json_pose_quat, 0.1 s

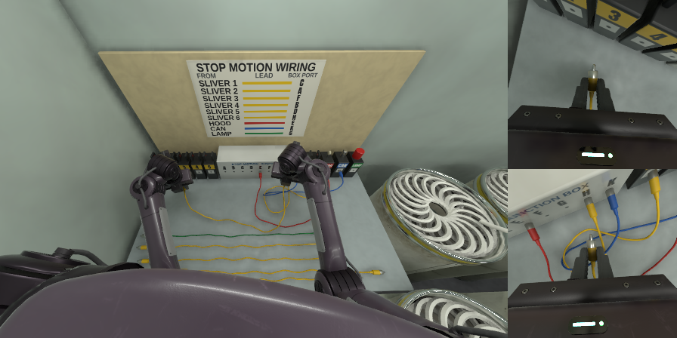R 526 -44 109, 26 -3 -97, -8 -100 1, 13. L 446 369 73, 23 12 -96, 47 -88 0, 13. Base. Head 10 52. Camera 129 15 680, 60 11 -79, 17 -98 0
{"right": {"position": [0.526, -0.044, 0.109], "rotation": [0.009, 0.991, -0.040, 0.130], "gripper": 0.013}, "left": {"position": [0.446, 0.369, 0.073], "rotation": [0.031, -0.961, -0.241, -0.129], "gripper": 0.013}, "base": [0.000, 0.000, 0.000], "head": [0.175, 0.906]}

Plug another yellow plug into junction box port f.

{"right": {"position": [0.531, -0.014, 0.103], "rotation": [-0.002, 0.991, 0.020, 0.134], "gripper": 0.000}, "left": {"position": [0.458, 0.375, 0.072], "rotation": [0.023, -0.975, -0.179, -0.130], "gripper": 0.000}}
